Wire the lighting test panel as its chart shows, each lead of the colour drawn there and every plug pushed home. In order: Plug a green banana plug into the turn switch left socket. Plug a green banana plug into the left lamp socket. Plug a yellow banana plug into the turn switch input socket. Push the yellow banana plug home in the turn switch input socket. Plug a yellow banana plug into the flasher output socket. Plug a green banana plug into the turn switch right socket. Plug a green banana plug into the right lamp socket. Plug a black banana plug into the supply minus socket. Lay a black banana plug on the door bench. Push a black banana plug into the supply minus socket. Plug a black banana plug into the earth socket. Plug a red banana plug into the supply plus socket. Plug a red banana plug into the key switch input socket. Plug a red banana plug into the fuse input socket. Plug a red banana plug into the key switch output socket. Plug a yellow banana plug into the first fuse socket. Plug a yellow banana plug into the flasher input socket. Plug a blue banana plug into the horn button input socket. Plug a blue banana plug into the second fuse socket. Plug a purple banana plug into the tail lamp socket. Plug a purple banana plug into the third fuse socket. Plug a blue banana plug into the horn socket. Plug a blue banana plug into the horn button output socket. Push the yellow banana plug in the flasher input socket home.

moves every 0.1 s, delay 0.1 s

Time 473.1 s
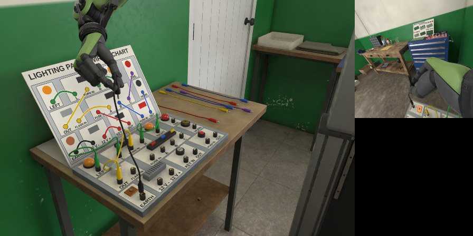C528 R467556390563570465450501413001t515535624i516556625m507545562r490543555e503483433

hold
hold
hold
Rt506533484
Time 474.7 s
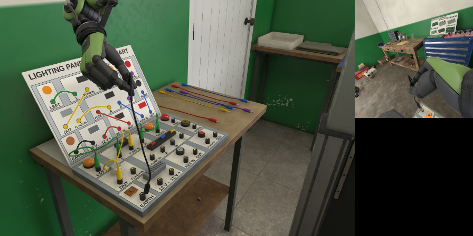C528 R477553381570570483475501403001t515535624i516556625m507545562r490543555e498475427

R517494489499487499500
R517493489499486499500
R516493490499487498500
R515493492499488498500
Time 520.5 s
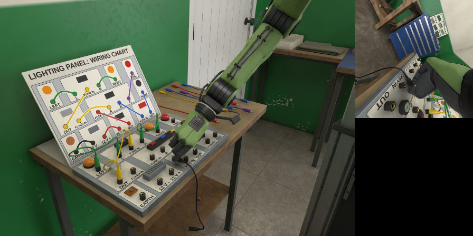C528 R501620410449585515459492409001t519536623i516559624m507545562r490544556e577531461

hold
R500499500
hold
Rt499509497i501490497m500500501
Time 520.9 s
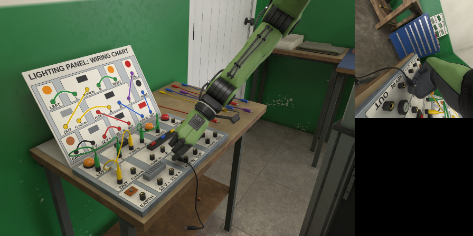C528 R501619410450585515459492409001t518536623i516559624m507545562r490544556e577531461

hold
hold
hold
hold
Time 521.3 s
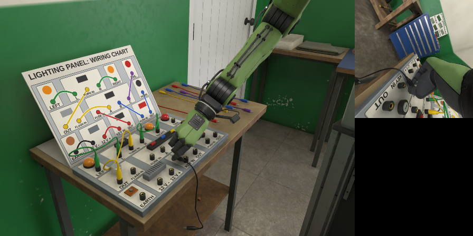C528 R501619410450585515459492409001t517536623i516559624m507545563r490544556e577531461

hold
hold
Rt499509498
hold
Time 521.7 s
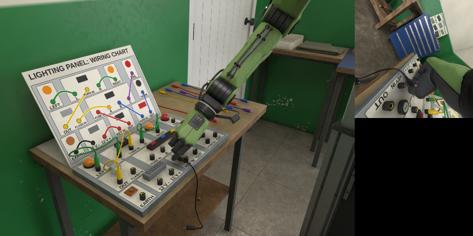C528 R501619410450585515460492409001t517536623i516559624m507545563r490544556e577531461

hold
hold
Rt501511497i502489497
hold
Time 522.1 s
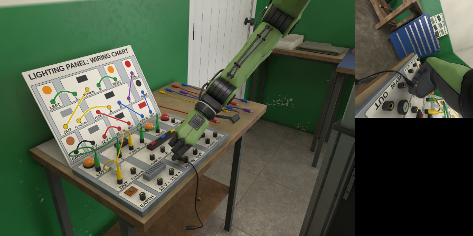C528 R501619410450585515459492409001t515536624i516559624m507545563r490544556e577531461

hold
hold
hold
hold
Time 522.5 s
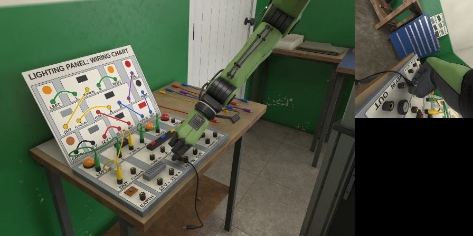C528 R501619410450585515459492409001t515536624i516559625m507545563r490544556e577531461

hold
hold
hold
hold
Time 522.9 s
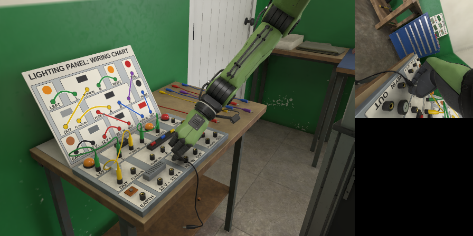C528 R501619410450585515459492409001t515536624i516558625m507545563r490544556e577531461

hold
hold
hold
hold
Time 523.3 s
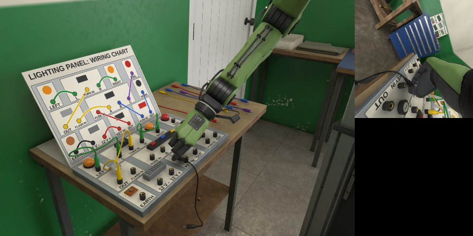C528 R501619410450585515459492409001t515536624i516558625m507545563r490544556e577531461

hold
hold
R501498500501499501500
R502496499502497502500
R504493498503494503500
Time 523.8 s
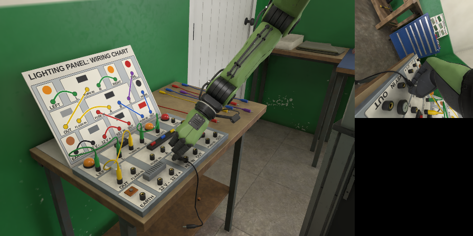C528 R501619410449585515461492408001t515536624i516559625m507545563r490544556e577530461

R505490498504491505500
R506487496504488507500
R507485495504486507500
R508484495505486508500
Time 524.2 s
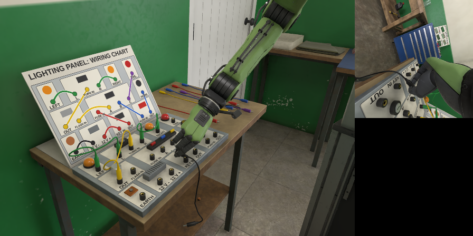C528 R503614408440579511475495403001t515536624i516558625m507545563r490544556e577528464

R508483495504486508500
R507485496503487507500
R505487497502489506500
R504491498501492504500
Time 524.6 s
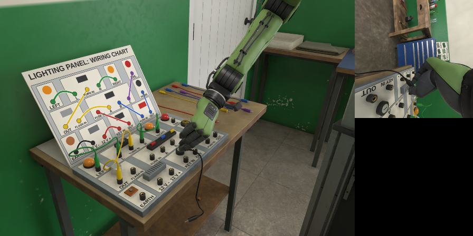C528 R506608406431572503495499400001t515536624i516559625m507545563r490544556e577522469

R503494499501495502500
R502497499500497501500
hold
R500500500500500500500t500511496
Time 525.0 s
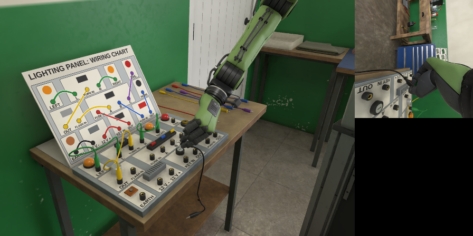C528 R507605406428569498502500400001t515536624i516559625m507545563r490544556e576520471

hold
hold
hold
R501497499500498501500
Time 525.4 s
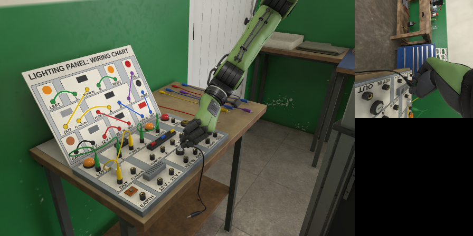C528 R507605406428570499502500400001t515536624i516559625m507545563r490544556e576520471

R502494499500496502500
R504491498500493503500
R505488496500490505500
R507485495500487506500
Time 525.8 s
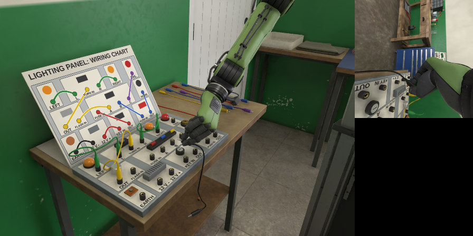C528 R508602405426567493510500400001t514536624i516559625m507545563r490544556e575518472

R508482494499486506500
R508481494498485506500
R508481494498484506500
R508482495497484506500
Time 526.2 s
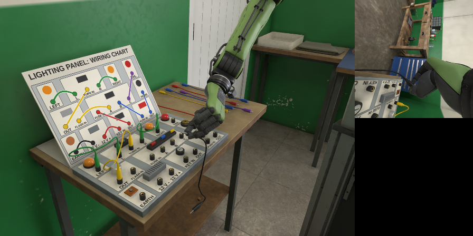C528 R511595402424560476531501405001t514536624i516559625m507545563r490544556e571511476

R508483496497484506500
R508483497496484505500
R508483497496484505500
R506484497496485505500
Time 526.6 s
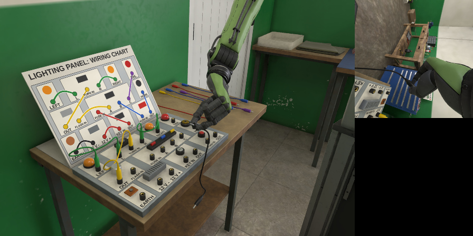C528 R515587400427552455552499415001t514536624i516559625m507545563r490544556e564503479

R505484498496485505500
R504483499495484505500
R504482499495484504500
R503482499495485504500
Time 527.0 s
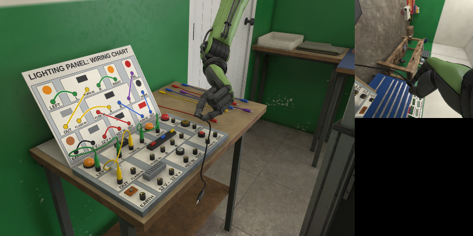C528 R518579398437543436571499429001t514536624i516559625m507545563r490544556e555496480

R502482499494485504500
R502481499494485504500t502510497
R501480499493485505500
R500479499493485505500
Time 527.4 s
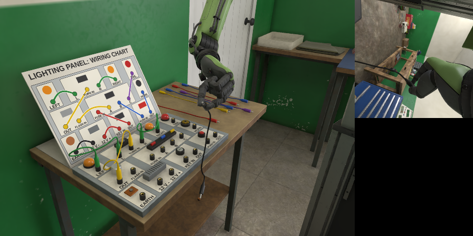C528 R519571398451534420585498447001t515536624i516559625m507545563r490544556e545490479

R500478498492486504500
R500477498491486504500
R500476499491486504500
R500475501491486503500
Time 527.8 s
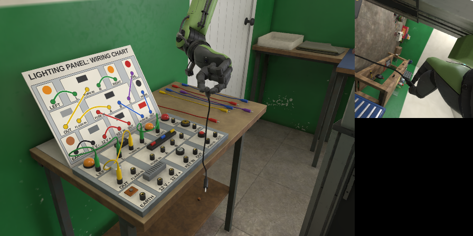C528 R520561397467520408594499467001t515536624i516559625m507545563r490544556e537485476

R500475503491486502500
R498474506491486501500t502512496i502487495
R497474509491486500500t502515495i502485494
R496475512492487499500t503518493i503482492
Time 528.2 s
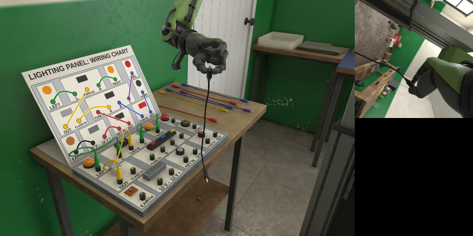C528 R520550399487507401599498487001t515536624i516558625m507545563r490544556e529479472

R495478514494488498500t502521492i503480491
R493480516495490499500t503523490i504478490
R491482517494492500500t503526489i505476489
R488485518494495502500
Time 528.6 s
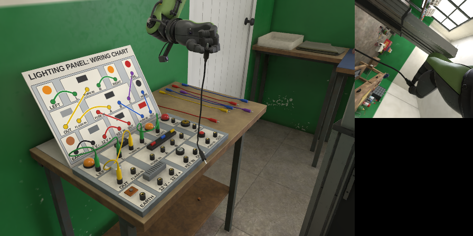C528 R518541405504499400600496504000t515536624i516558624m507545563r490544556e522475467

R486488520493499505500
R486492522492502507500
R487495523492504508500
R488497523492506509500
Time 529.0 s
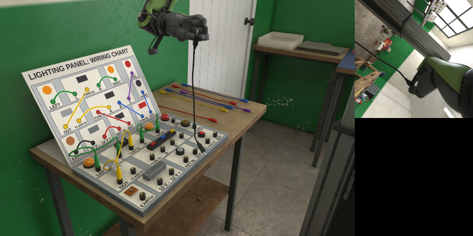C528 R512536414506489401600505505000t515536624i516558625m507545563r490544556e521474466

R490498521493507509500t502518493i503482493
R492499517494506508500t502515494i503485494m500500499
R495500513496505506500t502510496i502490496
R497500508497504504500t502510497i502489496
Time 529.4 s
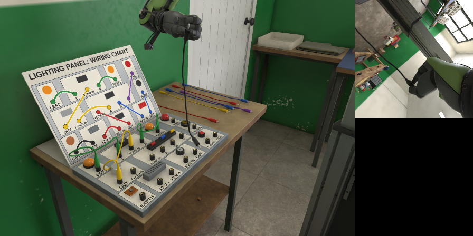C528 R507535422499480402598517495001t515536624i516558625m507545562r490544556e525477469

R498500505498502503500
Rm500500501
hold
hold
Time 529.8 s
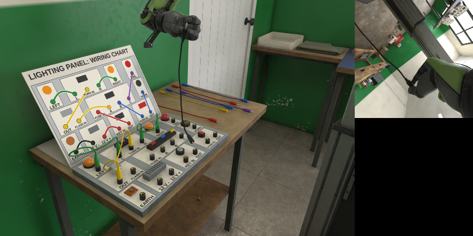C528 R506535424497478403597521492001t516535624i516558625m507545562r490544556e527478470

hold
hold
hold
hold
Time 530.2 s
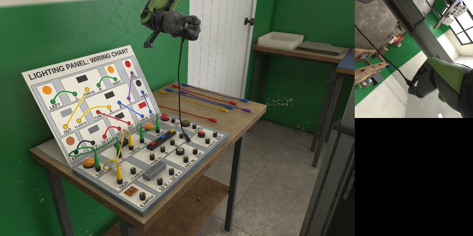C528 R506535424497478403598521492001t516535624i516558625m507545563r490544556e527478470

hold
hold
hold
hold
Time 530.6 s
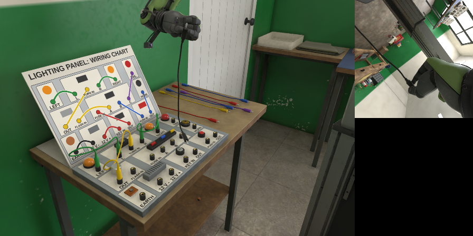C528 R506535424497478403598521492001t516535624i516558625m507545563r490544556e527478470

hold
hold
hold
Rt500512496
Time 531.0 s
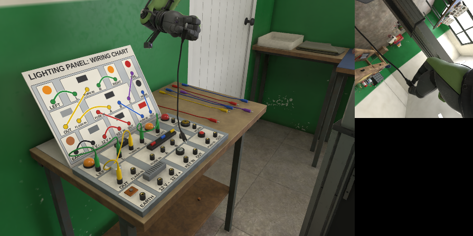C528 R506535424497478403598521492001t516535624i516558625m507545563r490544556e527478470

hold
hold
hold
hold
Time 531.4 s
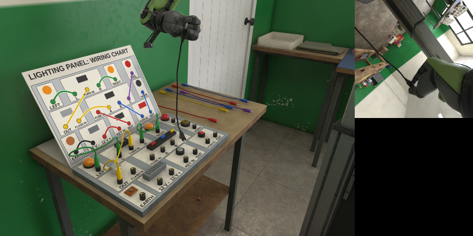C528 R506535424497478403598521492001t515535624i516558625m507545563r490544556e527478470

hold
hold
hold
hold
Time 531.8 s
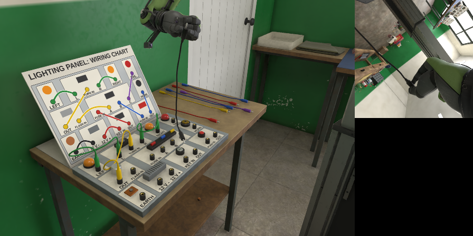C528 R506535424497478403598521492001t515535624i516558625m507545563r490544556e527478470

hold
hold
hold
hold
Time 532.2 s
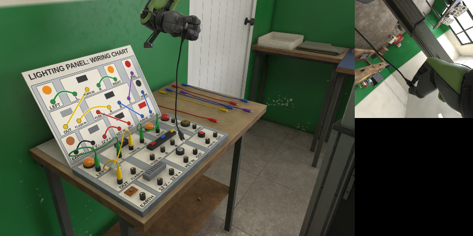C528 R506535424497478403598521492001t515535624i516558625m507545563r490544556e527478470

hold
hold
hold
B500500494
B500500483
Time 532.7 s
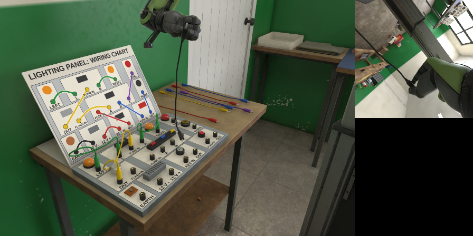C528 R506535424497478403598521492001t515535624i516558625m507545563r490544556e527478470

B500500470
R501500502 B500500458
R501500502500501500500 B500500447
B500500439
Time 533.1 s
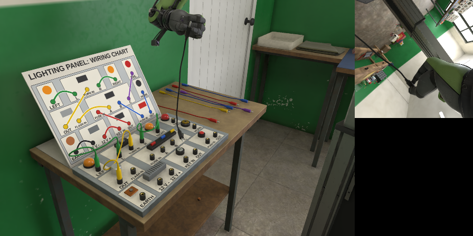C528 R510535433489478403597521485001t515535624i516558625m507545563r490544556e534478477

R501500501 B500500432
B500500426
Rt502512496i501490496 B500500423
B500500422
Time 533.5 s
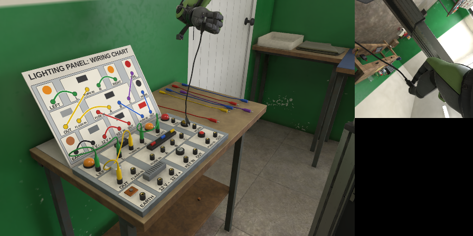C528 R523535454470478407591521465001t515535624i516558625m507545563r490544556e555479492

B500500424
B500500428
B500500433
B500500441
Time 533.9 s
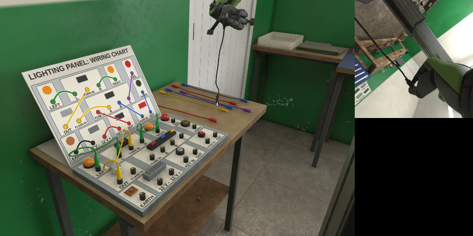C528 R542535474450478417581521445001t515536624i516558624m507545563r490544556e582479503

B500500451
B500500462
R499499498 B500500473
B500500486
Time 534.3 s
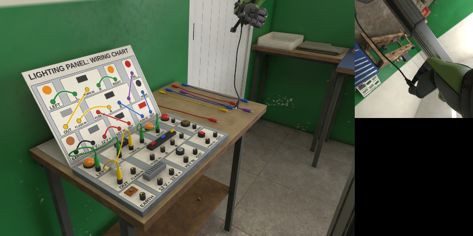C528 R557535484437478425572521434001t515536624i516558624m507545563r490544556e601479508

R498499498
hold
hold
R500500500500500500500
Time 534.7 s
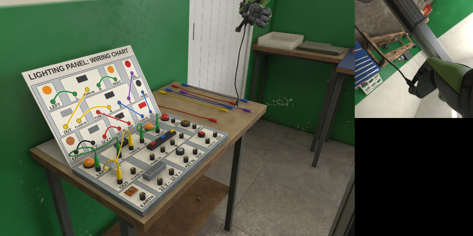C528 R559535485436478427570521432001t515536624i516558624m507545563r490544556e604479508

hold
hold
hold
hold
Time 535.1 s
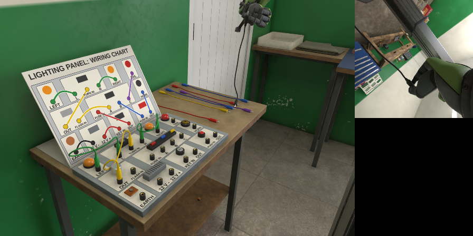C528 R559535485436478427570521432001t515536624i516558624m507545563r490544556e604479508

hold
R500502500
R500508500e500508500
R500516500e500516500
